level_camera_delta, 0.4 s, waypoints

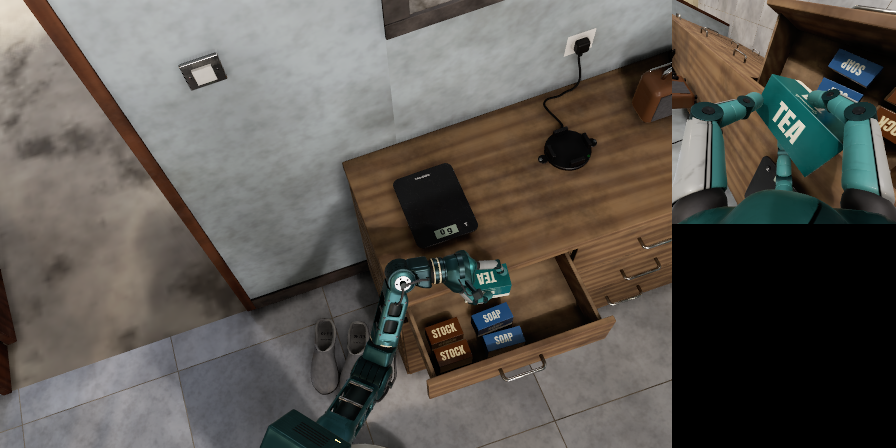R 151 1693 663, 70 71 10, -70 70 -11, 61, tips 0 -37 153, 35 20 153, -35 20 153. Camera 2588, -12 89 44, 99 13 0

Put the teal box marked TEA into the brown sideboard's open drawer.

R587546487500486500485t500500500i483490495m517490495
